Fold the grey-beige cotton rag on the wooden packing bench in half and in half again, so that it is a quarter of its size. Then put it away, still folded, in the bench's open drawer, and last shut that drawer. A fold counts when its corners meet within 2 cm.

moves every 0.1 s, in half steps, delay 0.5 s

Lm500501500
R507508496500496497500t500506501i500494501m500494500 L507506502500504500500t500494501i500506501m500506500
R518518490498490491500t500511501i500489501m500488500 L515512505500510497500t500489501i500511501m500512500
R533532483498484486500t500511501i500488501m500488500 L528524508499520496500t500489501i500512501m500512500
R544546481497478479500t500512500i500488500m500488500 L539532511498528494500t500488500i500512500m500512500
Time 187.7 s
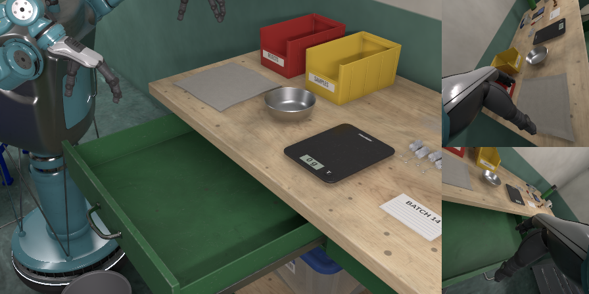C534 R428629501500600500598500480096t515488623i521606624m504606625e337603490 L485621602500600500402500519096t515512623i521394624m504394625e451599675

R555552490498476476500t500512500i500489500m500488500 L548538516496534493500t500488500i500511500m500512500
R562552505499480477500t500512500i500489500m500488500 L553540518496536493500t500488500i500511500m500512500
R561546522498490483500t500513500i500489500m500488500 L547538518498534494500t500487500i500511500m500512500
R555538537498496489500t500511500i500490500m500489500 L541534514496528495500t500489500i500510500m500511500
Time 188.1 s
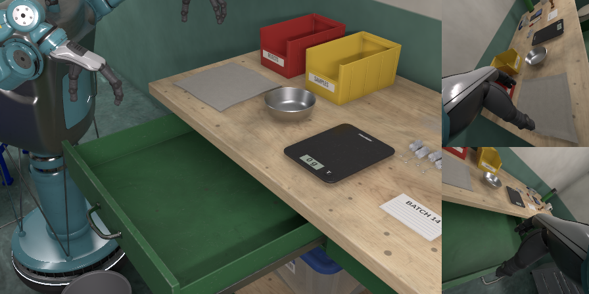C534 R430630500503600500599497484091t515493624i521599626m504601625e337606488 L486622602501600500403501523091t515506624i521401625m504400625e451600676

R548530543501502492500t500509499i500494499m500497499 L536530511497524497500t500491499i500506499m500503499
R542524548500506494500t500499500i500498500m500498500e606634482 L533526511499522498500t500501500i500502500m500502500
R540516555500512497500t500501500i500498500m500498500 L529522509499518498500t500499500i500502500m500502500
R541510563500514500500t501510499i500492499m500495500 L526520509499516498500t501490498i500508499m500505499
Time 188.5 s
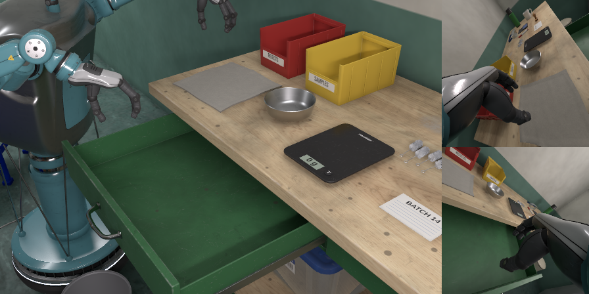C534 R443641498519598500598481500059t515510624i521583626m504584625e341618483 L497631606506600497412506547059t515490624i521417626m504417625e454608684

R540508577500518503500t500502500i500499500m500498500 L523520509500518500500t500498500i500501500m500502500
R541508591500522506500t500508499i500495499m500497499 L525520508500518500500t500493499i500505499m500503499
R543504605501528507500t499496500i500503500m500501500 L524520506500514500500t499504501i500497501m500499501
R541500609502530509500i500502500e644478566 L517512504500510500500
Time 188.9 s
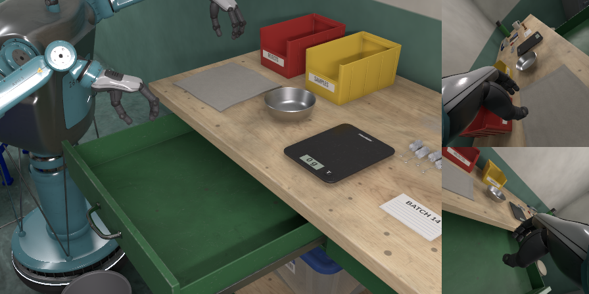C534 R452647506524597500597476499043t515519624i521575625m504577625e356636478 L504636608507600495421508560043t515481624i521424625m504423625e456616688

R539498609502530509500t500495501e624446567 L507506502
R536498606503532510500e607428569 L501502502500502500500
R536498609503532510500e593412578 L501502502i500499500
R537498611503532510500e579400585
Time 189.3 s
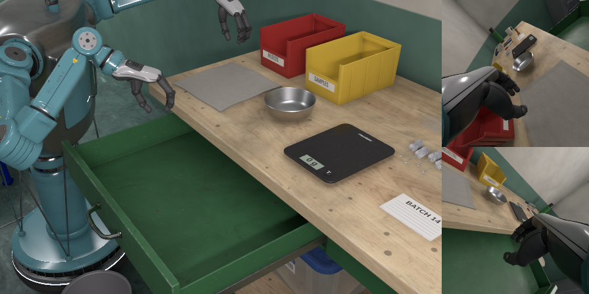C534 R461650524522598497596478483033t515524624i521571625m504573625e384651484 L510641609506600494430509571034t516477624i521429625m504427624e456620689

R535500602505530509500e563408588 L511510504501508502500
R533506593505528509500e551430590 L531528508503520503500
R532518583505524506500e541452584 L544548512503526503500
R531532576504520505500e531468576 L547564515501526502500
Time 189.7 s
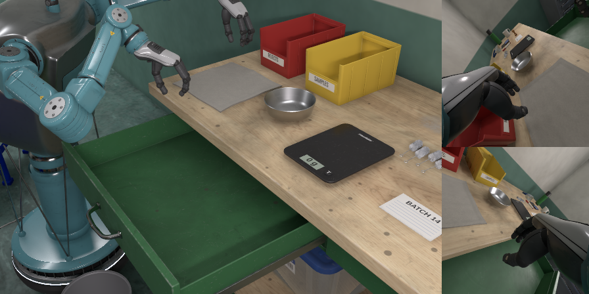C534 R469649547514599495591485461040t515519624i521574625m504574625e411642498 L511642610506600494432508573039t515480624i521426626m504426625e457622688

R527546559504514502500e520478557 L539570511503522500500
R521554540503508500500e511482541 L525566508503514500500
R515552527e505486525 L514556504500508500500
R511546519502502499500e504490520 L508546503
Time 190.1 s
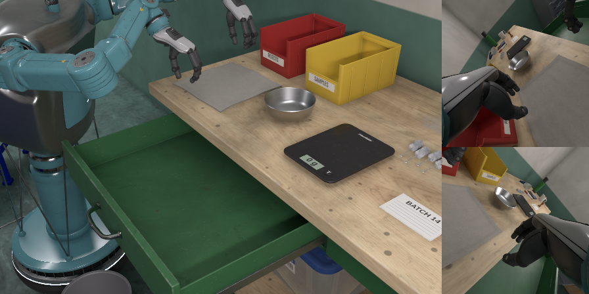C534 R476650568506600495581492442040t515519625i521574625m504574625e426624516 L515646611504600495439507579040t515480624i521426626m504426625e457623687

R509532513e502494511 L507532502500502500500
R504514505 L503514500
L500504500
hold
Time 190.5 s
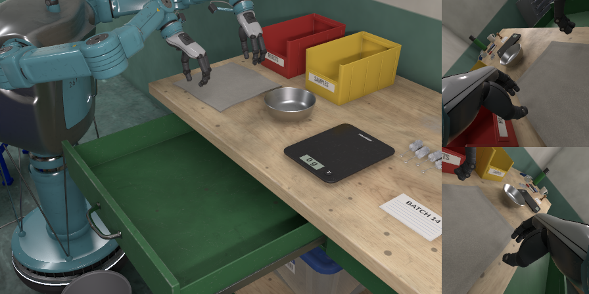C534 R481660579504600496576495435040t515519625i521574625m504574625e431618530 L522660613502600496450505587040t515480624i521426626m504426625e459630683

hold
R500502500 L500502500
R503510500500498500500 L500508503500498500500
R504518502500496500500 L500516506500496500500
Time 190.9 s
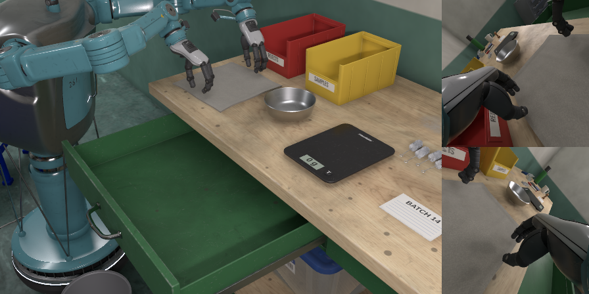C534 R483665581504600497575495434040t515519625i521574625m504574625e431617533 L523665613502600495452505588040t515480624i521426626m504426625e459634682

R504522502 L501522504
R501520502 L500520500
R500514500 L499514498
R500510500 L500510500
R500508500 L500508500
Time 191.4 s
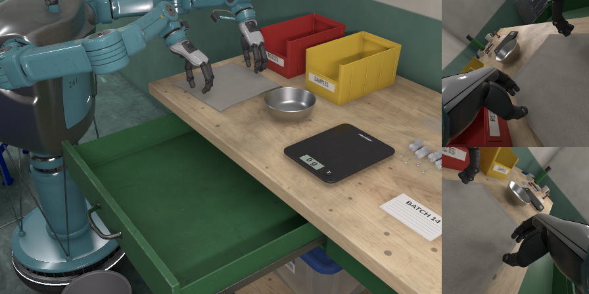C534 R483666581504600497576495435040t515519625i521574625m504574625e431617533 L523666614502600495451505587040t515480624i521426626m504426625e459634683

R502508499 L500508500
R502508499 L500510500t501501500
hold
hold
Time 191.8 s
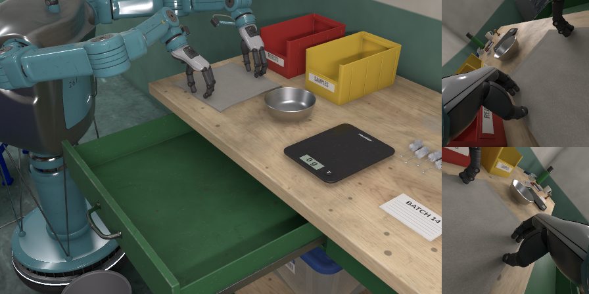C534 R483669581504600497576495436040t515519625i521574625m504574625e432619532 L523669614502600495450505587040t515480624i521426626m504426625e459636684

Rt500504500i500498500m500497500 Lt501498501i500504500m500504500
Rt500506500i500496500m500495500 Lt501496501i500506500m500505500
Li500506500m500505500
Ri500496500m500495500 Lt501495500i500507500m500505500
Rt500505500i500497500m500495500 Lt501494500i500507500m500505500
Rt500505500i500496500 Lt501493500i500507500m500505500
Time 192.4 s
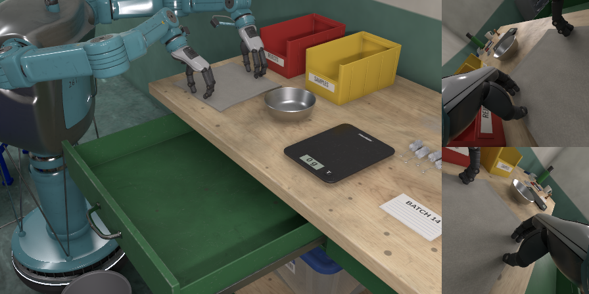C534 R483670581504600497576495436040t515519624i521574625m504575625e432620532 L523670614503600495450505587039t514480624i521426626m504426625e459636684

R502506499t500505500m500495500 Li500507500m500505500
Rt500506499i500496500m500495500 Lt501493500i500507500m500505500
Rt500506499m500495500 L502508499t501493499i500507499m500505499
Ri500496500m500495500 Lt501493499i500508499m500506500
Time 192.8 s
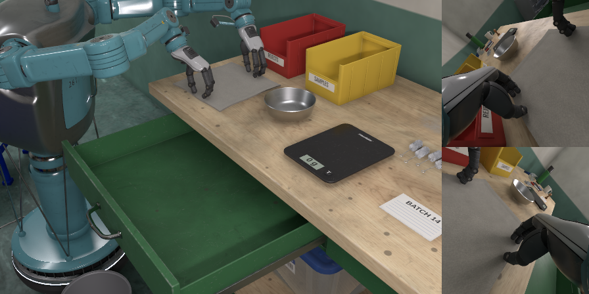C534 R483670581504600497576495436032t515523625i521570625m504570625e432620532 L523670614502600496450505587032t514478625i521432626m504431625e459636684

R502506499t500504500i500496500m500495500 L503508500t501493499i500507499m500505500
R502506499m500495500 Li500506500m500505500
Rt500503500i500496500m500495500 Lt500495500i500506499m500505500
R502508499t500504500i500496500m500495500 Lt500495500i500506499m500505500
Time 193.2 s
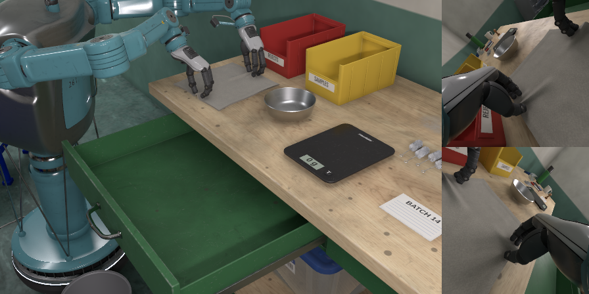C534 R483670581504600497576495436023t515526625i521566625m504564625e432620532 L523670614502600496450505587020t514474625i521440626m504437626e459636684

Rt500504500i500496500m500494499 L500510500t500494500m500505500
Rt500504500i500496500m500494499 Lt500498500m500506500
Rt500505500i500496500m500494499 L503510500t500499499i499502499m500506499
Rt500501500i500496501m500499500 Lt501492498i499505498m500502498
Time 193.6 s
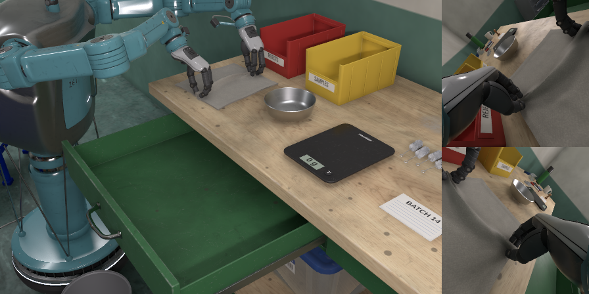C534 R483670581504600497576495436014t515531624i521561625m504559625e432620532 L523670614502600495450505587007t515467624i521447626m504444625e459636684

R502508499i500495500 Lt501485496i499508497m500503497
Ri500494499 Lt502479494i499512496m500504497
Rt500503500i500494499m500499500 Lt502479493i498513495m500506497
Rt501509498i499495498m500497499
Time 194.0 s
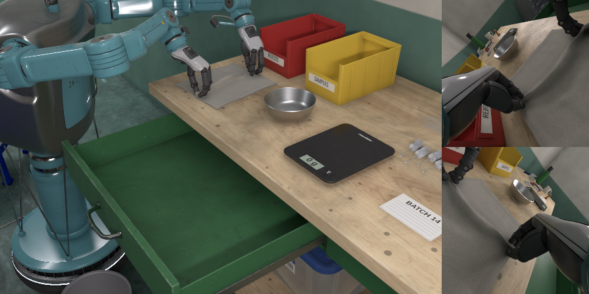C534 R483670581505600497576495436008t515532625i521557625m504554626e432620532 L523670614503600495450506587003t515467625i522449626m504448626e459637684

Rt501515496i499492497m500495498
Rt502520493i499488495m500493497 Lt502479493i499512495
Ri499488495
hold
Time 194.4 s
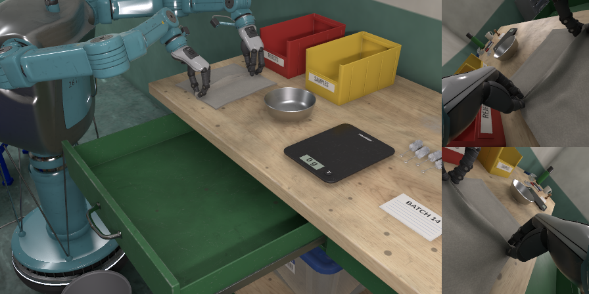C534 R483670581505600497576495436005t515533625i521553626m504553626e432620532 L523670614503600495450505587002t515466625i522449626m504449625e459637684

R502506499
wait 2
R503490495496500498500 L503494497497500497500
R506470489493498495500 L505474493493498495500
R511446482491498489500 L508446488488498492500
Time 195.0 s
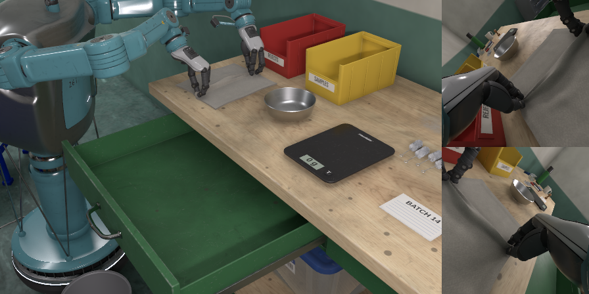C534 R483670581505600497576495436001t515535625i521551626m504551625e432620532 L523670614503600495450506587001t515466625i522451625m503450625e459637684

R513428475490498485500 L510426484484498490500
R519424467487498482500 L516424476481496490500
R526430459486496483500e480458483 L524430466481496490500
R532438449486496483500 L529438457482496489500
R537446442486494483500 L532444451483494486500m501506497
R538454440488494484500 L534452447483494486500
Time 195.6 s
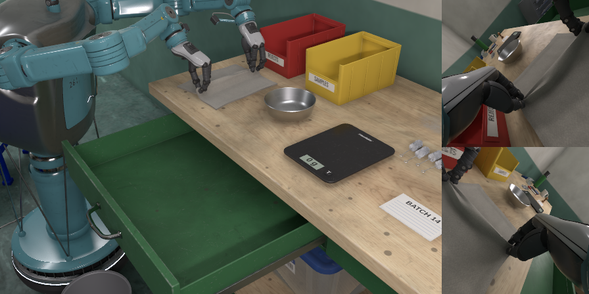C534 R485666580507600494577491437001t515535625i521551626m504551625e431617532 L524666613505600492450509586001t515466625i522451625m503450625e459635685

R538458443488496484500 L534460450484496490500
R530466453491496487500 L527468458488496492500
R521476466492496491500 L519476470491496492500
R511488482 L511488485
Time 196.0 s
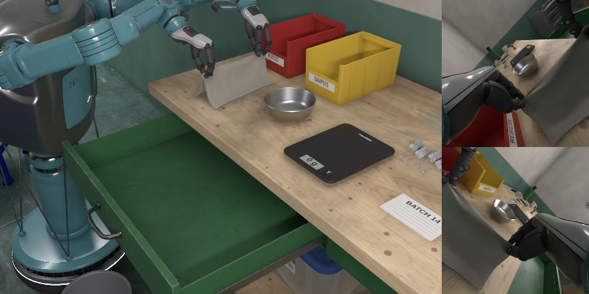C534 R490649571521597484576474440001t515535624i521552626m504551625e427609528 L529649606513597478449526582000t515466625i522451625m503449625e459631680

hold
R502500499 L500500500
hold
hold
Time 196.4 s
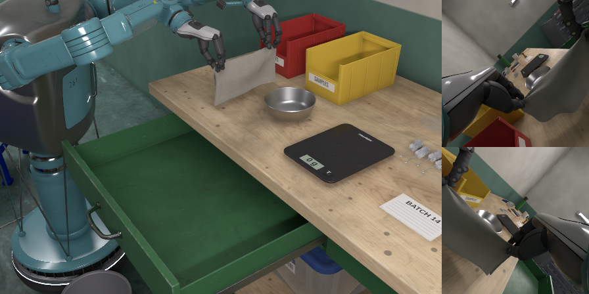C534 R498640559531592478575462446001t515536624i521552626m504551625e424607522 L536640595521593468448538577000t515465625i522451625m504449625e460628669

hold
hold
hold
hold
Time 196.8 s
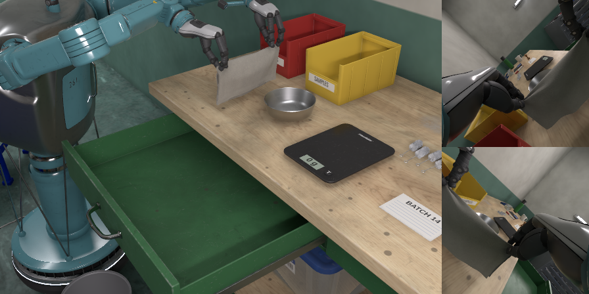C534 R500638557533591476574459447001t515536624i521552626m504551626e423606521 L537639593523591466448541575000t515465625i522452625m504449625e459627667

hold
hold
R486512512 L489512512497500500500
R474526525499500498500 L477524525e502526567
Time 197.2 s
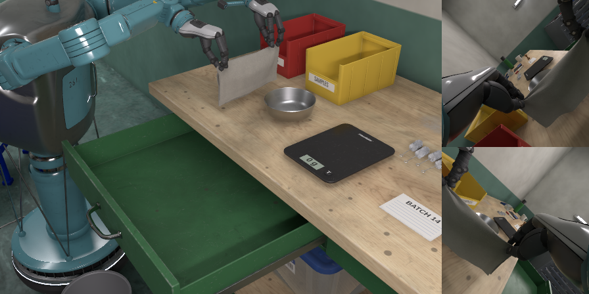C534 R500638557533591476574459447001t515536624i521552626m504551626e423606521 L537639593523591466448541575000t515465625i522452625m504449625e459627667

R463538540497500497500 L466536540497500500500e498534589
R457544545e513504521 L457542545496500498500
R454548548499500498500 L453548546
R455548546497500497500e515500532 L452550549499502498500
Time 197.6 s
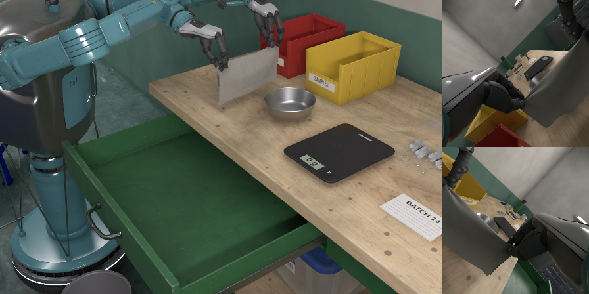C534 R500638557533591476574459447001t515536624i521552626m504551626e423606521 L537639593523591466448541575000t515466625i522452625m504449625e459627667

R454552545e513490539 L454550548499502498500
R456550543499502498500 L455552546496500498500
R459550541499502498500e514492546 L457550542
R462550538499500498500e513498549 L462552538497502500500
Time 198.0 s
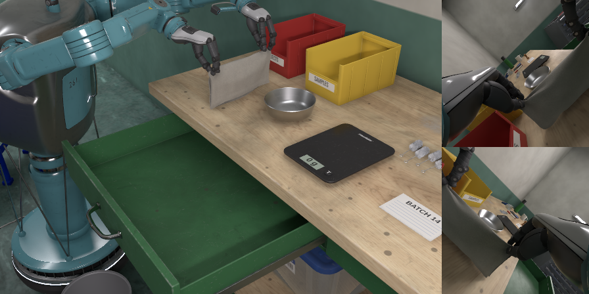C534 R493645564535590475574457448001t515536624i521552626m504551626e425608523 L530645600525590464449543574000t515465625i522452625m504449625e459634683

R466544534499500498500e511496546 L466548534
R471540530e510498542 L471542530
R476532524 L475534527500500500500
R480526520 L479528521
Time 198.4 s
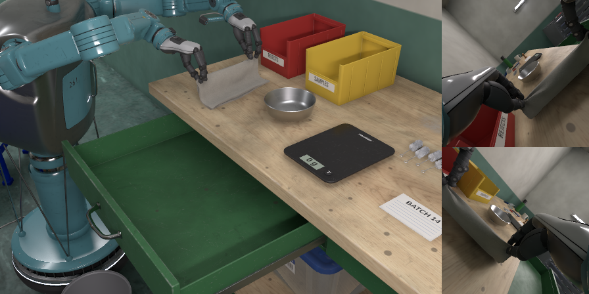C534 R484655573537589474573455448001t515536624i521552626m504551626e428608531 L521655609526589463449546573000t515465625i522452625m504449625e454642700

R486516512 L489516512
L495506504500500500500
R500502500500500500500
hold
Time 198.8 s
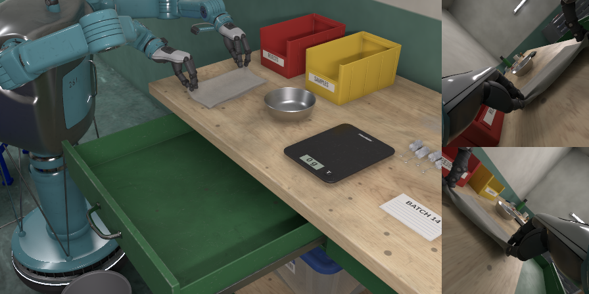C534 R477664580538589473572454448001t515536624i521552626m504551626e430607540 L515664616526588461450547573000t515465625i522452625m504450625e448647710

hold
hold
R495500504495500494500e499490517 L497498505488500492500
R491500508492500488500e499490533 L492496509476500484500
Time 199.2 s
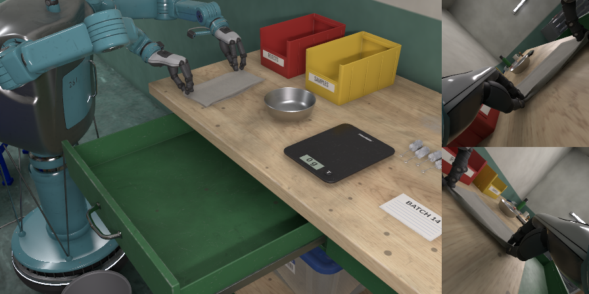C534 R474668583538589473572454448001t515536624i521552626m504551626e431608543 L511668619527588461450547573000t515465625i522452625m504450625e446648714

R488498513488500486500e502498536 L489496515470500481500
R488498510488500486500e505508530 L489496515472500479500
R489500509490500485500e503504534 L489496512472500479500
R489498509490500485500e498490544 L489494512469500479500
R489498512490500485500e492482552 L489498512470500481500
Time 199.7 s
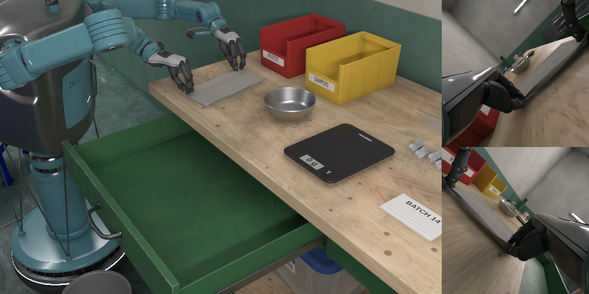C534 R474669583539588472571452449001t515536624i521552626m504551626e431608545 L511668619528586459451550571000t515465625i522452625m504450625e445649715

R491498511490500485500e487476556 L489496512470500481500
R489500509488500486500e487482556 L488496510472500479500
R489498509488500486500e484484558 L491498511472500479500
R489500509491502487500e483488560 L491502511470500481500
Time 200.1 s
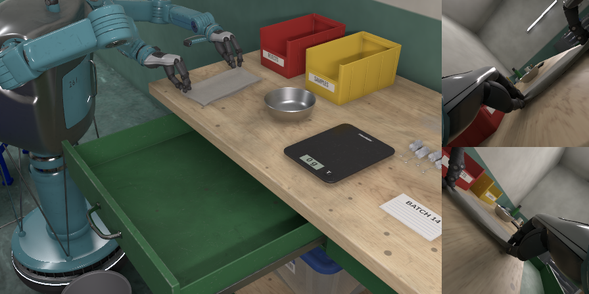C534 R472668585548581466566441453001t515536624i521552626m504551626e432608552 L509667622540571442460570559000t514465625i522453625m504449625e438654721

R489500509491502487500e483490554 L491504511472500482500
R494500505493500492500e489498536 L494502505482500489500
L498500501493500495500
R500500500500500500500
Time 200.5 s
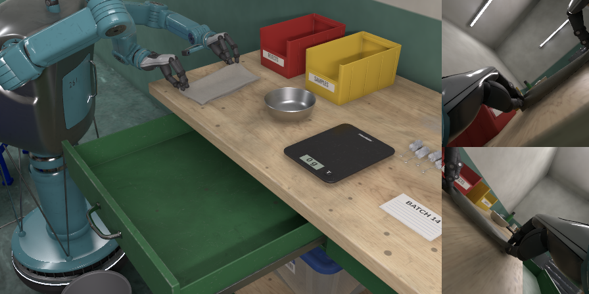C534 R470667587556572460559431458001t515536624i521552626m504551626e430604563 L507665624549551429471586542000t514463625i521456623m504448626e433659724

hold
L500500500
hold
hold
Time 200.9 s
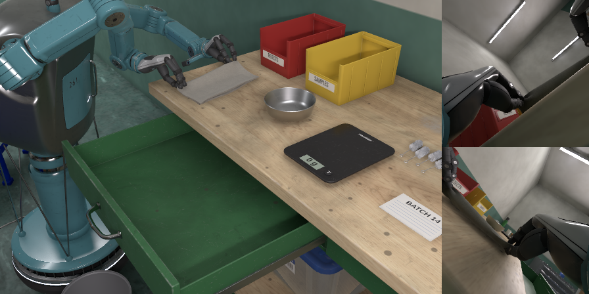C534 R468667589562564455552424463001t515536624i521553626m504552626e426602573 L505665625554531422482595525000t514462624i521456623m504448626e432663724

hold
hold
L498498501505500503500t505486495i499505498m500502499
L495496504512500508500t504497498i500494501m500493500
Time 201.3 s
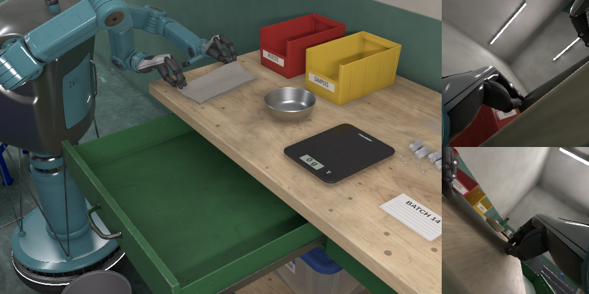C534 R468667589562564455552423463001t515536624i521553626m504552626e426602573 L505664625554531421482595525000t512460624i521456623m504451624e432663724

L492494507518500511500t503512500i500479503m500484501
L492494507520500514500t503520501i500473502m500481501
L494494505520500514500i501481500m500484501
L495494504520500514500i500486499m500488500
L496494501520500514500
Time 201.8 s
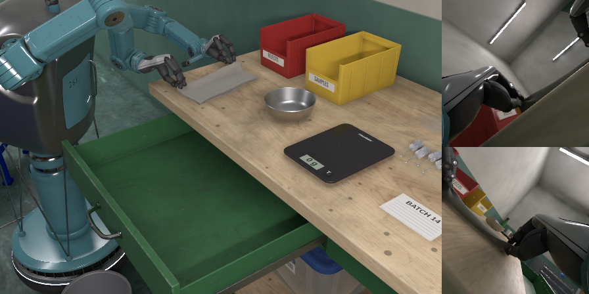C534 R468667589562564455552424463001t515536624i521553626m504552626e426602573 L505664625553532422481595526000t512460624i521456623m504452624e431663724

L496496498520500514500i499496500
L496498498520500514500e501520492
L499496498520498514500
L499496498519498513500
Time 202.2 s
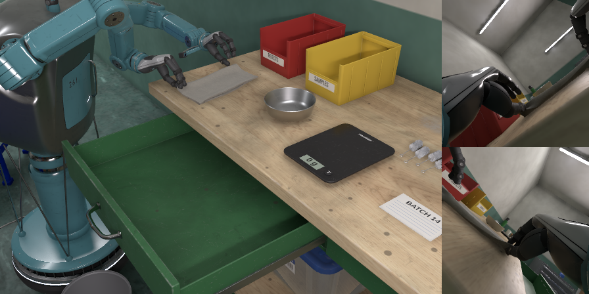C534 R468667589562564455552424463001t515536624i521553626m504552626e426602573 L504664627550547427473588539027t515476624i522433626m504433625e430658727

L502496499519498513500
L502496496520498514500
L503496495520498514500
L503498495520498514500
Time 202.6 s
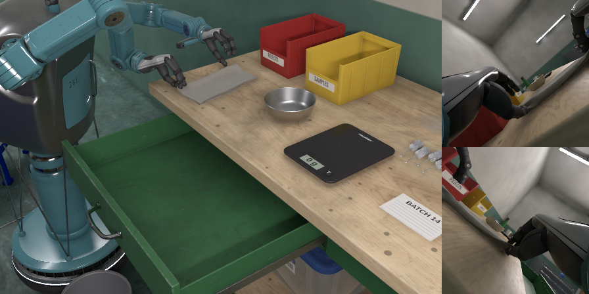C534 R468667589562564455552424463001t515536624i521553626m504552626e426602573 L503664627544562435464578551038t515480625i521427625m504426625e430660727

L502498493520498514500
L503498492520498514500
L503500492520498514500
L506502492519496516500
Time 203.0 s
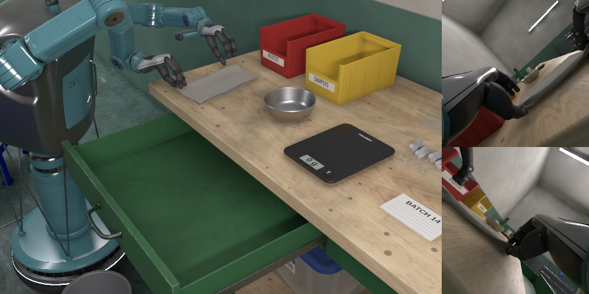C534 R468667589562564455552424463001t515536624i521553626m504552626e426602573 L502663627538575446456566561038t515480625i521427625m504426625e433659725

L506500492519496516500
L506500489520496514500
L506502489520498514500
L508502488517498514500
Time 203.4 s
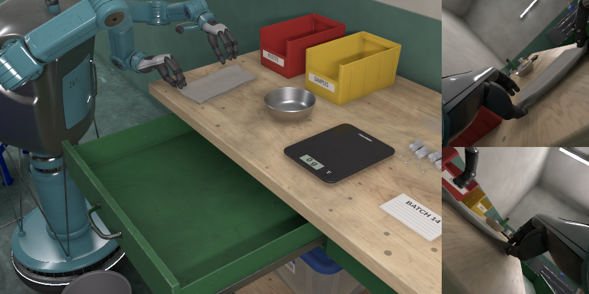C534 R468667589562564455552424463001t515536624i521553626m504552626e426602573 L503663626531585458449552569038t515480625i521427625m504426625e438656721

L506504489517496514500
L506502489516496513500
L506502492513498510500
L503500495508500506500
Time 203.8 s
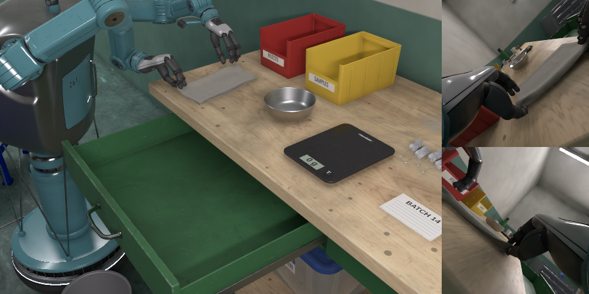C534 R468667589562564455552424463001t515536624i521553626m504552626e426602573 L504664625522593471442536573038t515480625i521427625m504426625e444652715

hold
L500500500
hold
hold
